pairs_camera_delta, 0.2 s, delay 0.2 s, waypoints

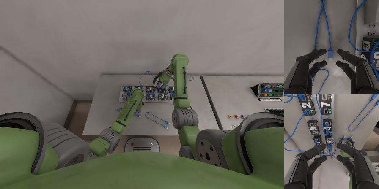R 107 -66 720, -39 46 80, -2 86 -51, 27, tips 18 -21 147, 18 21 147, -18 21 147, -18 -22 147. L -33 125 852, 0 49 87, 16 -86 48, 27, tips 19 21 147, 18 -22 146, -18 -21 146, -18 21 146. Base. Head 0 60. Camera 842, 0 -49 -87

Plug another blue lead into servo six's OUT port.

R: position x=+1 y=+0 z=+0 rotation rx=+0.3 ry=-0.2 rz=+0.0 grip=+1 thumb thumb_x=+0 thumb_y=-1 thumb_z=+0 index index_x=+0 index_y=+1 index_z=+0 middle middle_x=+0 middle_y=+0 middle_z=+0 ring ring_x=+0 ring_y=+0 ring_z=+0 | L: position x=+24 y=+5 z=-7 rotation rx=-0.3 ry=-0.7 rz=-0.5 grip=-1 thumb thumb_x=+0 thumb_y=-1 thumb_z=+0 index index_x=+0 index_y=+0 index_z=+0 middle middle_x=+0 middle_y=+0 middle_z=+1 ring ring_x=+0 ring_y=+0 ring_z=+1 | base forward=+0 left=+0 turn_left=+0.0 | head pan=-0.1 tilt=+0.0
